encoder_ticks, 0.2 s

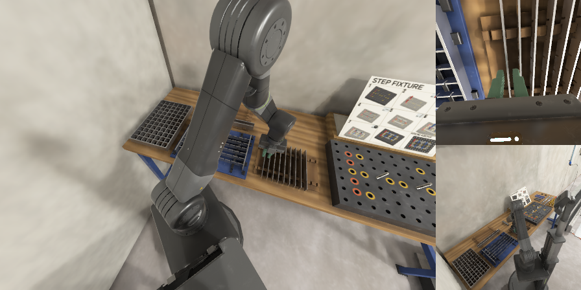R joints 77 40 98 0 42 -28, 91 -446 43, 0 0 -100, -76 -65 0, 15. Torso joints 480. Base. Head -32 54. Camera -108 -41 659, 50 -30 -81, -52 -85 0
2930,2505,3165,2046,2521,1733,15,480,0,0,2048,1689,2666

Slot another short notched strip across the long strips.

2929,2523,3169,2044,2497,1736,15,480,0,0,2048,1688,2666
